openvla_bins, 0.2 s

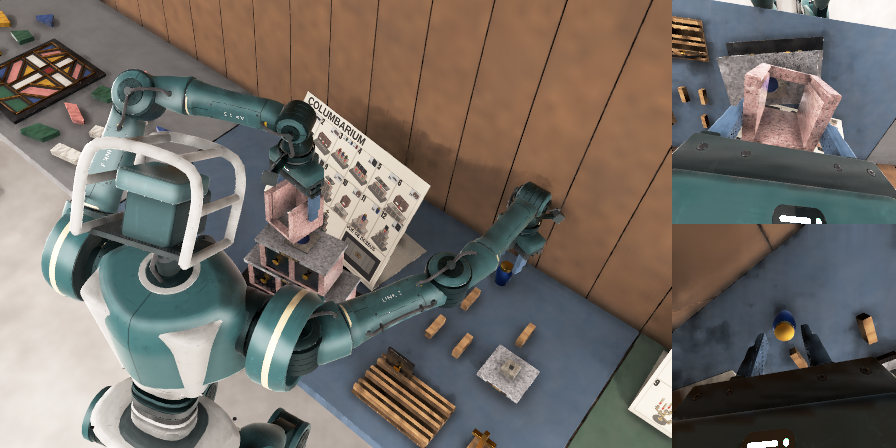R 406 84 1569, -4 65 76, 50 67 -55, 47. L -80 -46 1359, -4 66 75, -68 -57 46, 88. Base. Camera 1308, 4 -65 -75

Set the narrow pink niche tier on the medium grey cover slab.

128 128 128 128 128 128 109 134 134 122 130 110 107 181 128 128 128
